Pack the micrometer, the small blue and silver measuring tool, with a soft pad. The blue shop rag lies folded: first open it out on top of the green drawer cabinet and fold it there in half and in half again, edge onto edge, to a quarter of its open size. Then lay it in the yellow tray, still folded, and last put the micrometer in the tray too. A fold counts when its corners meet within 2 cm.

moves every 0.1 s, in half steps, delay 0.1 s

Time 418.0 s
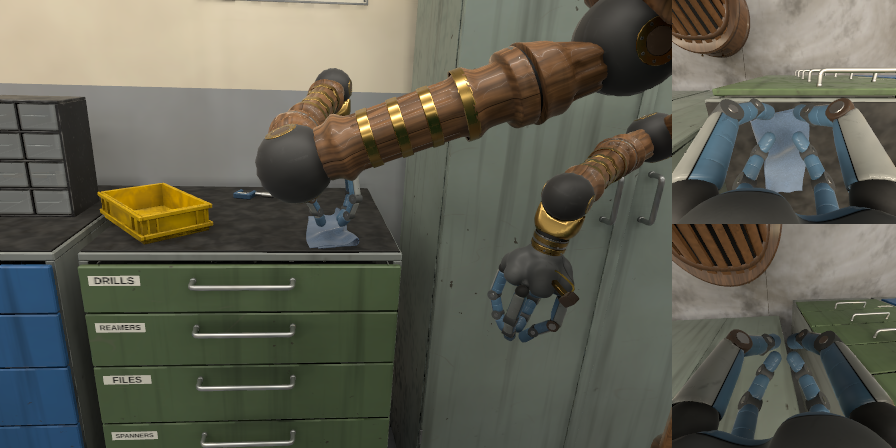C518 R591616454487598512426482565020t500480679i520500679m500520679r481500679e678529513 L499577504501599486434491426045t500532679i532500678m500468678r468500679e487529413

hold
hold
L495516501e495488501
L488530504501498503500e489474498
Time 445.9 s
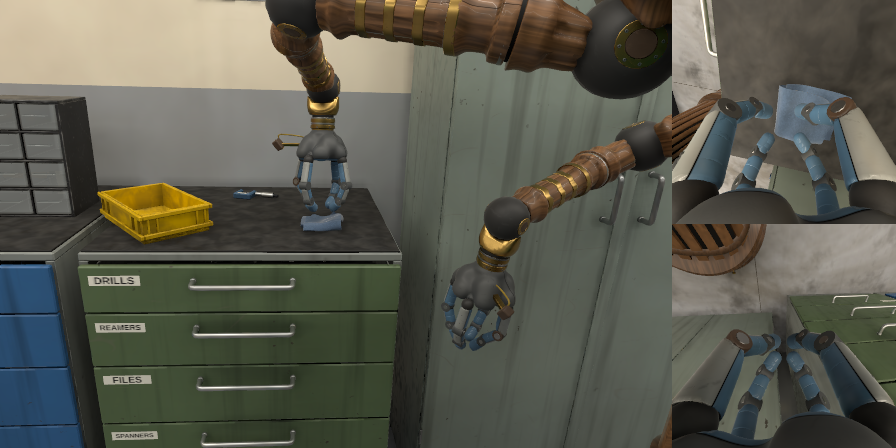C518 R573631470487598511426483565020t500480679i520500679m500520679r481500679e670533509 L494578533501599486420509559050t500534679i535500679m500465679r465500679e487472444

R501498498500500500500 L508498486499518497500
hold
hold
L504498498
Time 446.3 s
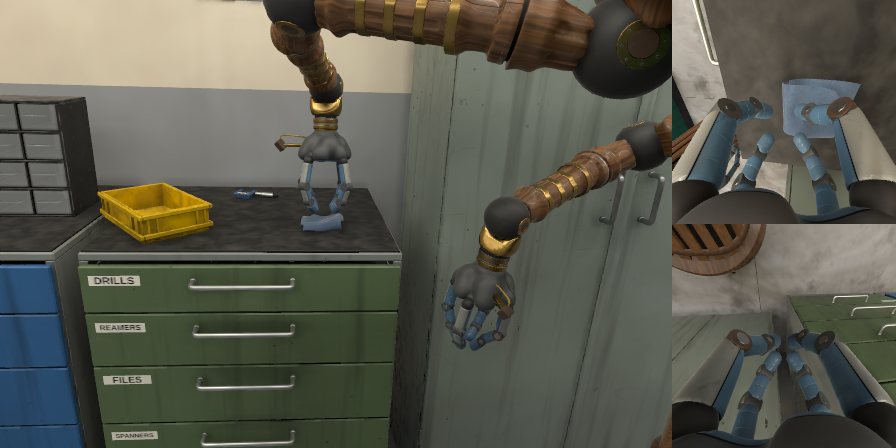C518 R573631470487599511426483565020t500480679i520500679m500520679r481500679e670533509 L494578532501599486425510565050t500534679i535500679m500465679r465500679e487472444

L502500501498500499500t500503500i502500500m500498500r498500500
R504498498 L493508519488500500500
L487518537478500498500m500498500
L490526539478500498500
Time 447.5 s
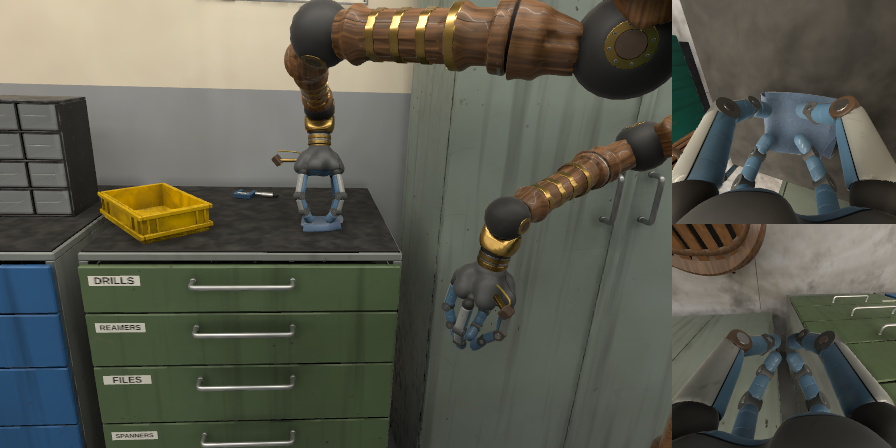C518 R573631470487599511426483565020t500480679i520500679m500520679r481500679e670532509 L492588540503595469425522562054t500537679i537500679m500463679r463500679e495483464

hold
L504500498t500497500i498500500m500502500r503500500
L504500500t500495500i495500500m500505500r505500500
L505500503r505500500
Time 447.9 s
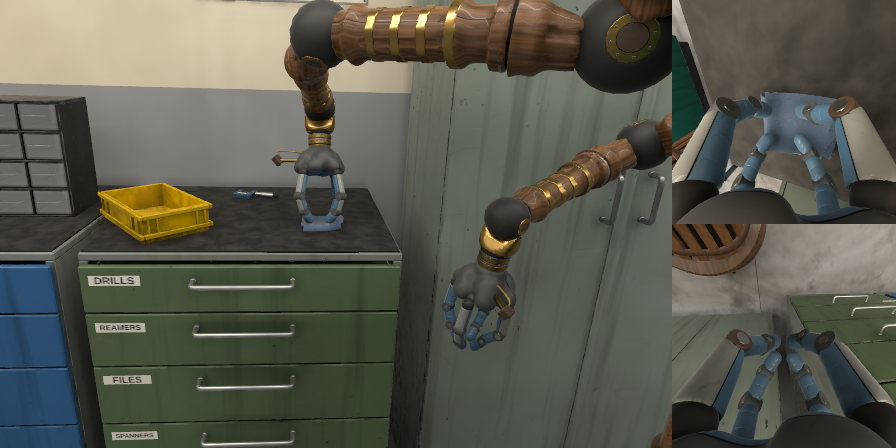C518 R573631469487599511426483565020t500480679i520500679m500520679r481500679e670532508 L492589540502595469425522562050t500534679i535500679m500465679r465500679e495484464

L505500503t500496500i495500500m500505500r506500500
Lt500496500i495500500m500505500r506500500
L504498500t500496501i495500500m500505500r505500500
L506500501t500496501i495500500m500505500r506500500
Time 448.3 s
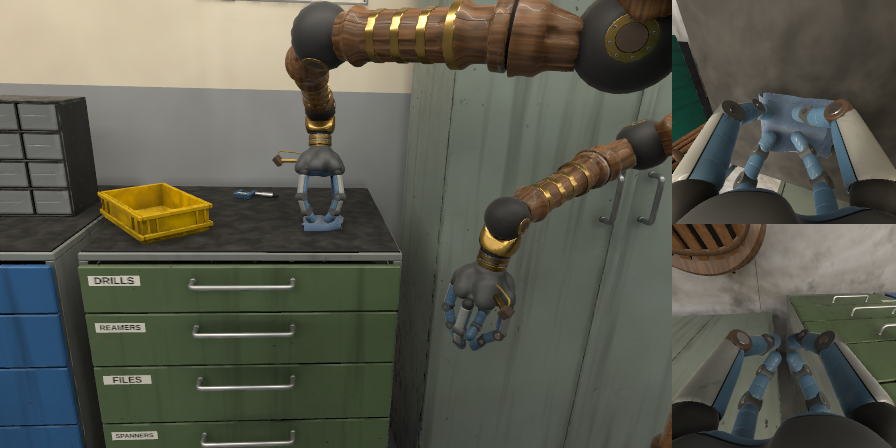C518 R573631470487599511426483565020t500480679i520500679m500520679r481500679e670532508 L492589541503595469425522562038t500528679i529500679m500471679r472500679e495484465

L505500503t500496500i495500500m500505500r506500500
L505498503t500495500i495500500m500505500r506501500
L505500503t500495500i495500500m500505500r506501499
Lt500496500i495500500m500505500r506501499
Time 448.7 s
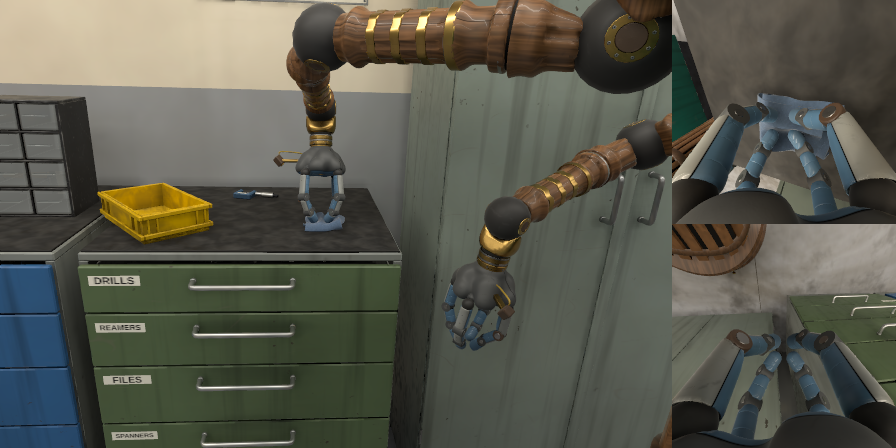C518 R573631470487599511426483565020t500480679i520500679m500520679r481500679e670532508 L492589542503595469425522562026t500522679i524500679m500476679r478499679e496485466

L504498500t500495500i494500500m500505500r506501500
L503498502t500496500i494500500m500506500r505500500
L503498502t500496501i494500500m500506500r505500500
L503498502t500495500i494500499m500506499r506500499
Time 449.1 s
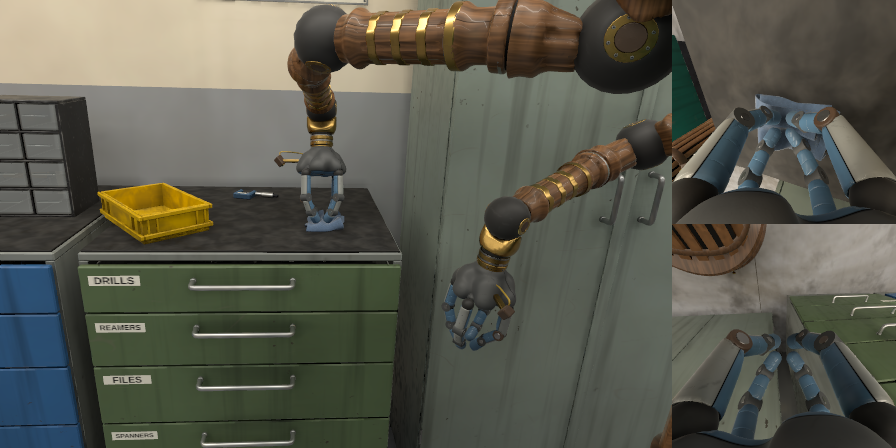C518 R573631469487599511426483565020t500480679i520500679m500520679r481500679e670532508 L493589543503595469425522562015t500517679i518500680m500482679r484499679e496485466

L505498503t500495500i494500500m500506500r506501500
Lt500494499i494500499m500506499r506501499
L504498500t500493499i494500499m500506499r507501499
Lt500498499i492500499m500508499r503502499
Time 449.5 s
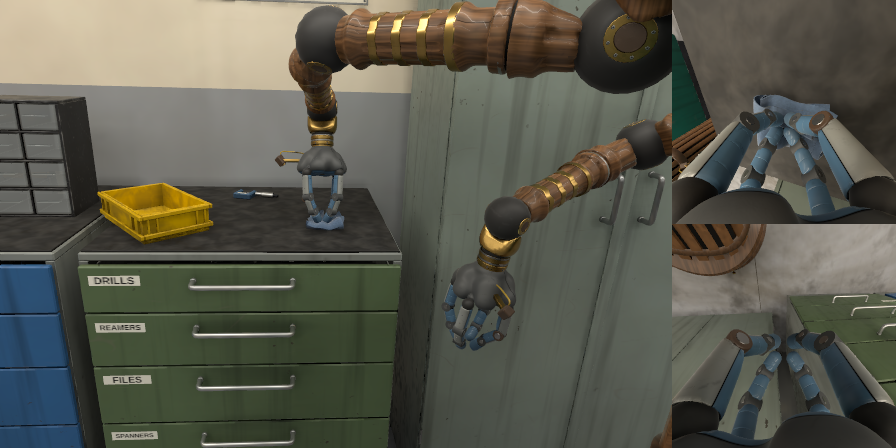C518 R573631469487599511426483565020t500480679i520500679m500520679r481500679e670532508 L493589544503595469425522562009t500514681i514500680m500485681r486498681e497485467

Li492500498m500506498r503502498
L503496499i490500500m500504498
L503492499t500494497i491499496m501509495r508502496
L502486497t500490495i487499491m501513493r514502493
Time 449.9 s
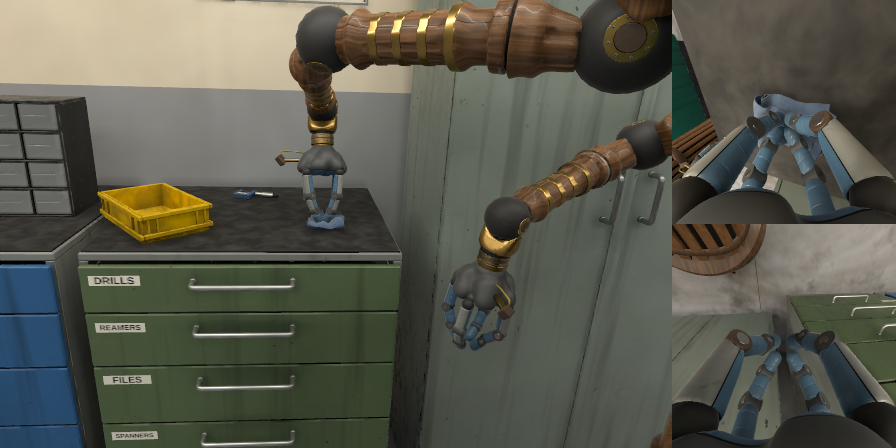C518 R573631470487599511426483565020t500480679i520500679m500520679r481500679e670532508 L493589544503595469425522562007t500514680i510501683m499488680r486499680e497485467

L502482497t500487494i483499487m501518490r519501490
L502478497t500487493i484499488m500517490r520502489
L502480497i484499489
L502488497
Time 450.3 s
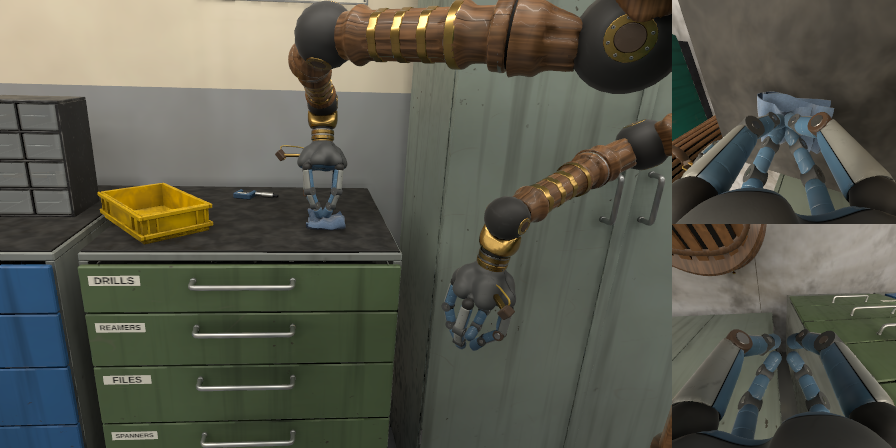C518 R573631469487599511426483565020t500480679i520500679m500520679r481500679e670532508 L493585544502595469425522562002t500512680i509501680m500491679r487498680e496483466

hold
hold
L501490503
L499484509e513494517
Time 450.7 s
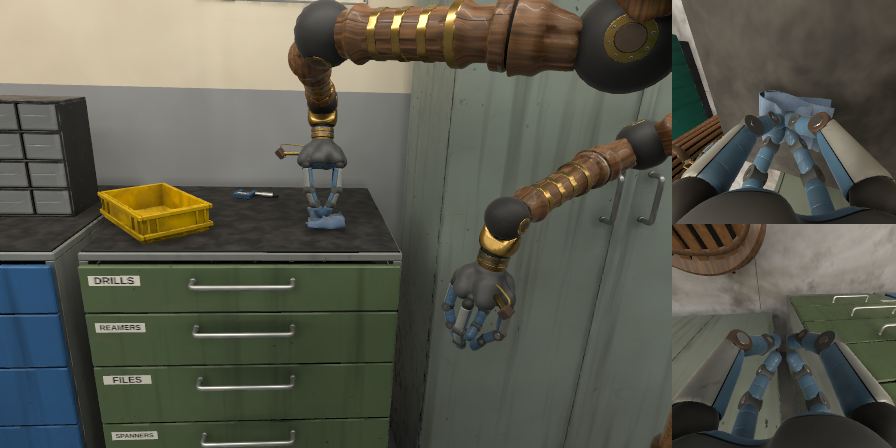C518 R573631470487599511426483565020t500480679i520500679m500520679r481500679e670532508 L493585544503595469425522562002t500512680i509501680m499491679r487498680e496483466

L497486512e514502523
L494492513e515510526
L495502511e514516523
L499508509
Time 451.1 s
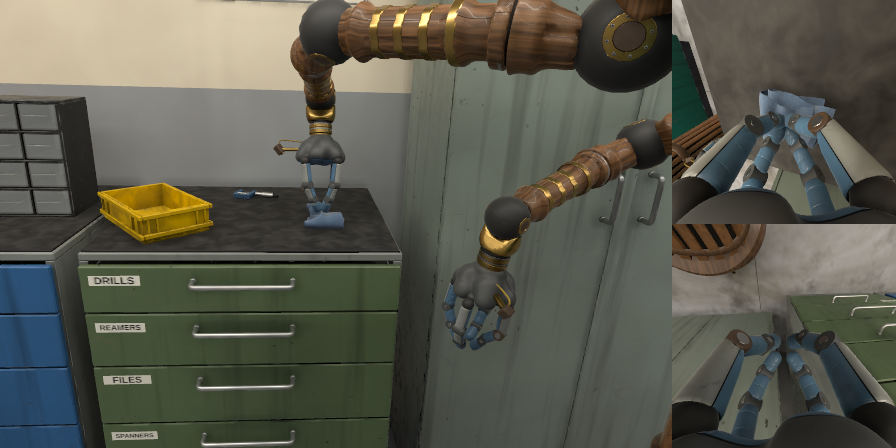C518 R573631469487599511426483565020t500480679i520500679m500520679r481500679e670532508 L492583548503595469425522562002t500512680i509501680m499491679r487498680e499483470

L501514503
L501516498
L503518495
L504514493
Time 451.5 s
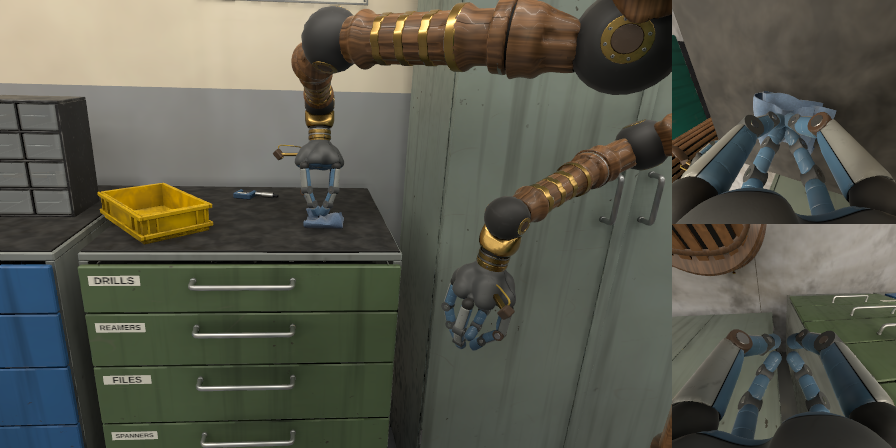C518 R573631470487599511426483565020t500480679i520500679m500520679r481500679e670532508 L491587548503595469425522562002t500512680i509501680m499491679r487498680e499486471

L502512492
L502508492
L503504495
hold
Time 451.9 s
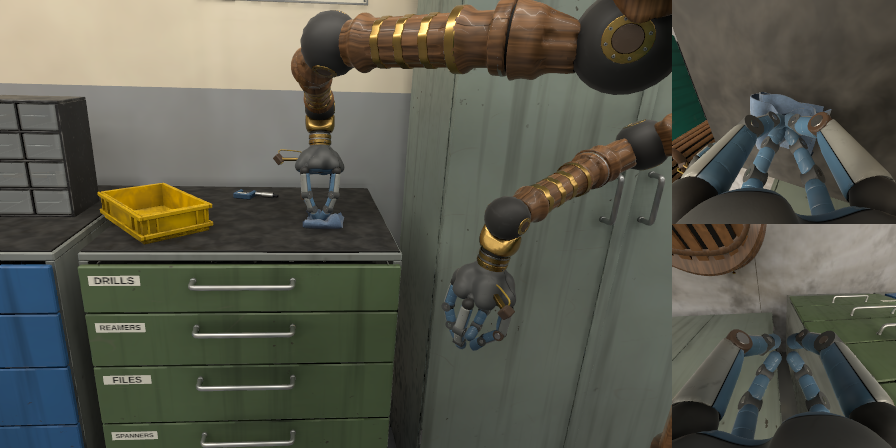C518 R573631469487599511426483565020t500480679i520500679m500520679r481500679e670532508 L492589547503595469425522562002t500512680i509501679m500491679r487498681e499487470

hold
hold
L503492495
L504486493
L505484489
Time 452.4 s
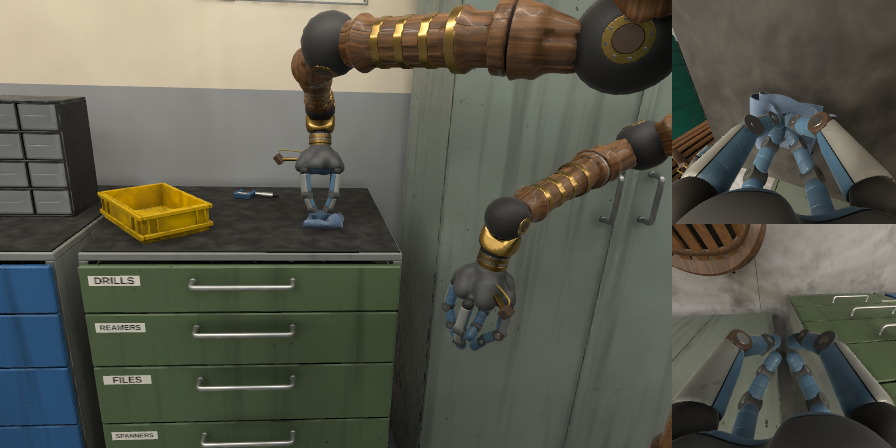C518 R573631470487599511426483565020t500480679i520500679m500520679r481500679e670532508 L492588547503595469425522562002t500512680i509501680m500491679r487498681e498486469

L506484483e496488491
L508490479
L511502481
L508512486500500500500
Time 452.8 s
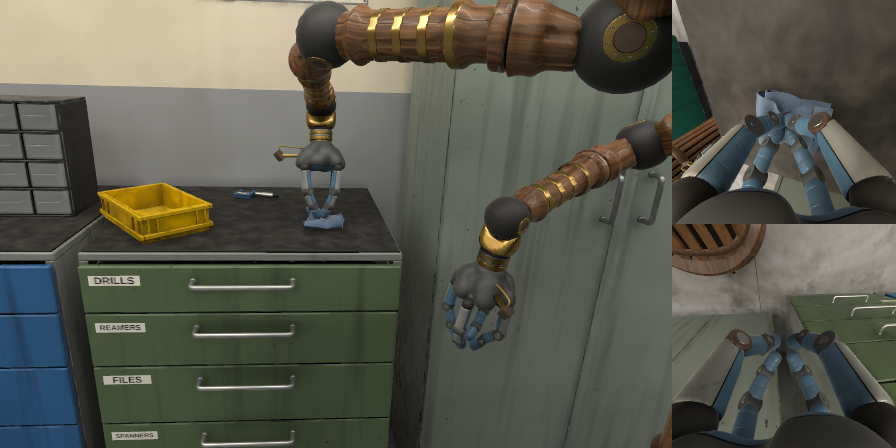C518 R573631469487599511426483565020t500480679i520500679m500520679r481500679e670532508 L493587544502595469425522562002t500512680i509501680m500491679r487498681e496483466

L502516492
L502510497
hold
hold
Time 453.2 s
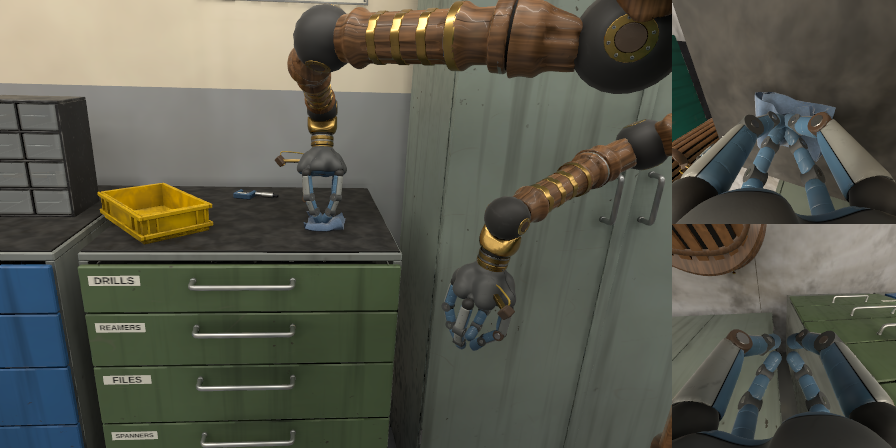C518 R573631470487599511426483565020t500480679i520500679m500520679r481500679e670532508 L493589543502595469425522562002t500512680i509501679m500491679r487498681e496485466

L502500497
Li484499490m500515491r519502489
Lt500496496i494499494m500505495r509502493
Lt500512499i514499499m500486499r490502497
Lt500520500i526499500m500476500r477502499
Lt500524500i529499501m500471501r475502500
